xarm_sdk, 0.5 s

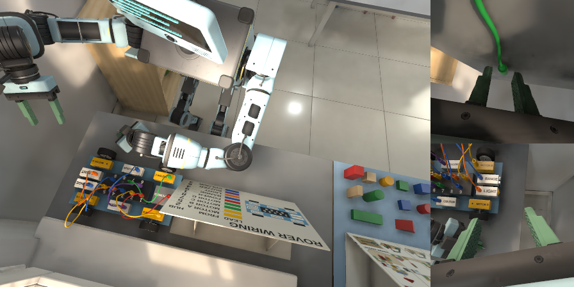R 570 -287 970, 47 22 -85, 42 -91 0, 65. L 457 -189 742, -23 -74 -63, 95 -30 0, 30. Base. Camera 713 252 1565, -38 -9 -92, -34 94 5
right.set_servo_cartesian([569.7, -287.4, 969.8, -179.9, -31.3, 24.7])
right.set_gripper_position(502)
left.set_servo_cartesian([456.8, -188.6, 741.8, 180.0, 50.9, 72.5])
left.set_gripper_position(231)
base.move(0.0, 0.0, 0.0)

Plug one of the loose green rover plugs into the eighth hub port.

right.set_servo_cartesian([569.6, -287.5, 969.9, -179.9, -31.3, 24.8])
left.set_servo_cartesian([457.1, -190.7, 735.5, 179.7, 50.8, 72.3])
left.set_gripper_position(0)
base.move(0.0, 0.2, 0.0)
